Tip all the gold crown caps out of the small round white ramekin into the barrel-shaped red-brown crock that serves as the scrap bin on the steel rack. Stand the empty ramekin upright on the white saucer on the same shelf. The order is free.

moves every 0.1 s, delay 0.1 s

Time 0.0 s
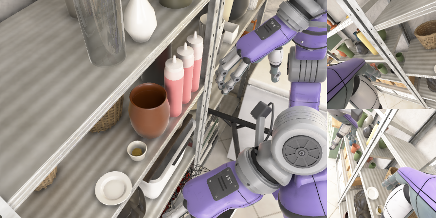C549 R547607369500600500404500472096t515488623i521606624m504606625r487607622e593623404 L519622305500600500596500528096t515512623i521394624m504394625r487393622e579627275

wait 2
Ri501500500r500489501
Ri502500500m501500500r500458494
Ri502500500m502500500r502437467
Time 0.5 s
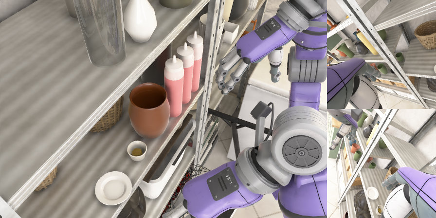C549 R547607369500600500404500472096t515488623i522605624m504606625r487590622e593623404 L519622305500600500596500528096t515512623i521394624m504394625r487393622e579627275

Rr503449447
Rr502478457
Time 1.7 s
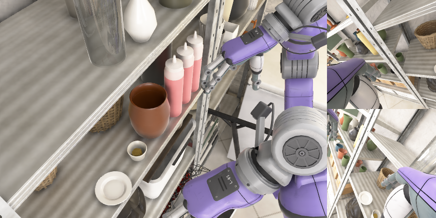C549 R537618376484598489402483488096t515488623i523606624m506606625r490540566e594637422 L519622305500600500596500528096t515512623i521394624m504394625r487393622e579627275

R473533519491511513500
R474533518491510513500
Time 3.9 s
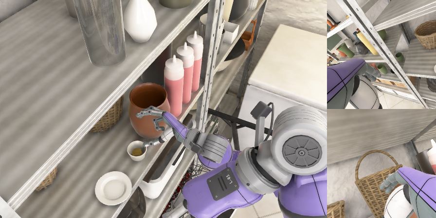C549 R485684394406535500485459590081t515499624i523596626m506595625r490540566e554744403 L519622305500600500596500528096t515512623i521394624m504394625r487393622e579627275

R499515499488516497500
R500515499489516497500e483505465
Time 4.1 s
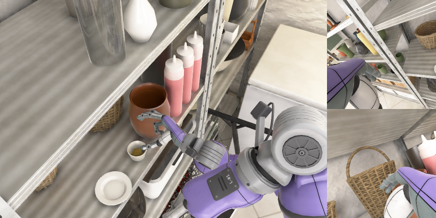C549 R484688394408538508495468595082t515498624i523596626m506595625r490540566e551744398 L519622305500600500596500528096t515512623i521394624m504394625r487393622e579627275

R501514499489515497500e484509455
R501515499489515497500e487508451
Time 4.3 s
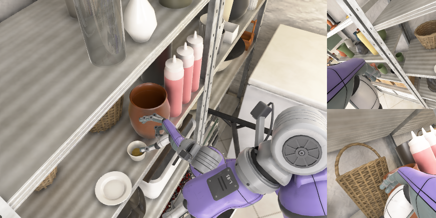C549 R485690394409540513503474596082t515498624i523596626m506595625r490540566e547746388 L519622305500600500596500528096t515512623i521394624m504394625r487393622e579628275

R502515499489516496500e490505452
R503515499489516496500e492502451
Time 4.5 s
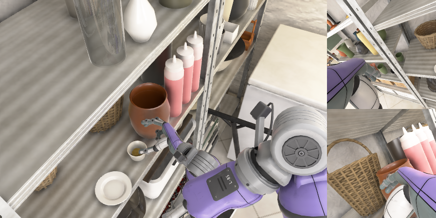C549 R485694395413544521516484597082t515498624i523596626m506595625r490540566e545747377 L519622305500600500596500528096t515512623i521394624m504394625r487393622e579627275

R503515499489515497500e494500453
R503514499490514497500e495498463
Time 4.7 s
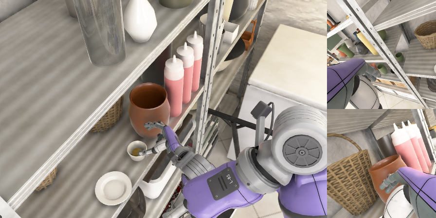C549 R486697395417548527526491596082t515498624i523596626m506595625r490540566e544747367 L519622305500600500596500528096t515512623i521394624m504394625r487393622e579627275

R503512499492513497500
R502509500494510498500
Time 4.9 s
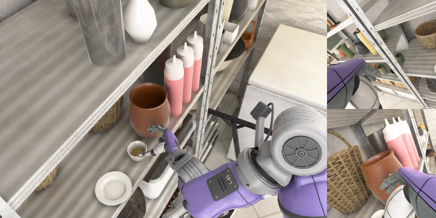C549 R487700394420551530533496594082t515498624i523596626m506595625r490540566e543746362 L519622305500600500596500528096t515512623i521394624m504394625r487393622e579627275

R501506500496506498500
R501503500498503499500
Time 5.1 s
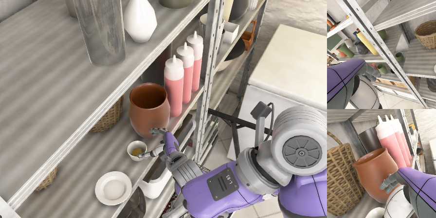C549 R487702394423554534539499592082t515498624i523596626m506595625r490540566e543746361 L519622305500600500596500528096t515512623i521394624m504394625r487393622e579627275

hold
hold
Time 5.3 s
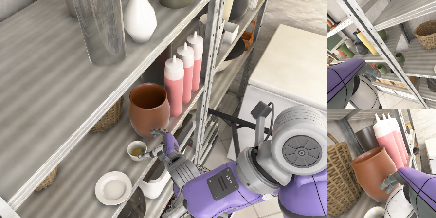C549 R488702394424554534541500591082t515498624i523596626m506595625r490540566e543746361 L519622305500600500596500528096t515512623i521394624m504394625r487393622e579627275

R499500501
R497504502
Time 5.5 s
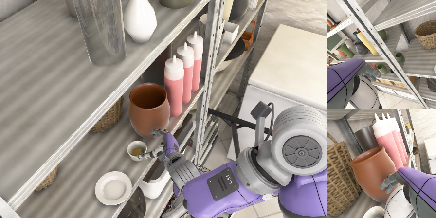C549 R487702395424555534541500591082t515498624i523596626m506595625r490540566e543746361 L519622305500600500596500528096t515512623i521394624m504394625r487393622e579627275

R494510502500501500500
R490516503500502500500
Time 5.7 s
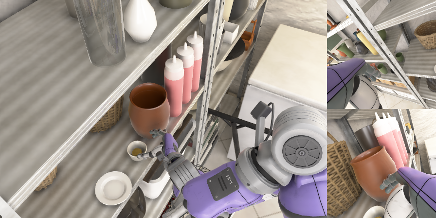C549 R486705395424555535542500591082t515498624i523596626m506595625r490540566e543747361 L519622305500600500596500528096t515512623i521394624m504394625r487393622e579627275

R487520504500502500500
R486522504500502500500
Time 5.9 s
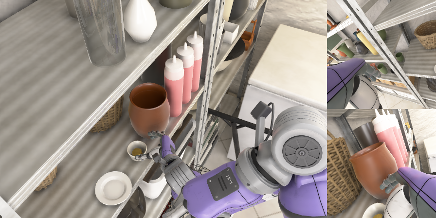C549 R483708396424555536543500590082t515498624i523596626m506595625r490540566e545748361 L519622305500600500596500528096t515512623i521394624m504394625r487393622e579627275

R487520505
R489518505
